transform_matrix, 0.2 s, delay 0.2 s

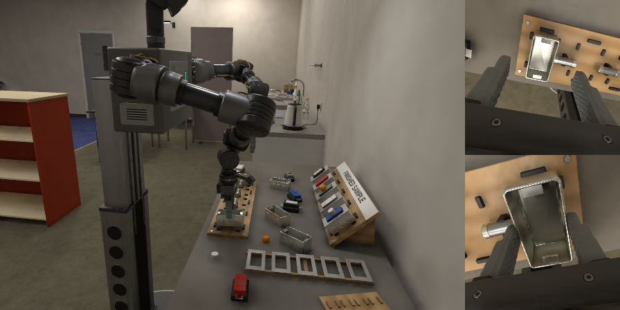R 345 -83 77, 7 -4 -100, 2 -100 4, 53. L 385 364 205, 0 0 -100, 2 -100 0, 70. Base. Camera 500 -1132 619, -14 95 -29, 99 15 2
right matrix: 0.998 0.016 0.067 0.345 0.019 -0.999 -0.043 -0.083 0.066 0.044 -0.997 0.077; gripper: 0.053
left matrix: 1.000 0.017 0.003 0.385 0.017 -1.000 0.002 0.364 0.003 -0.002 -1.000 0.205; gripper: 0.070
base: 0.000 0.000 0.000

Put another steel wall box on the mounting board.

right matrix: 0.998 0.016 0.064 0.340 0.018 -0.999 -0.026 -0.082 0.063 0.027 -0.998 0.070; gripper: 0.042
left matrix: 1.000 0.017 0.003 0.385 0.017 -1.000 0.001 0.365 0.003 -0.001 -1.000 0.205
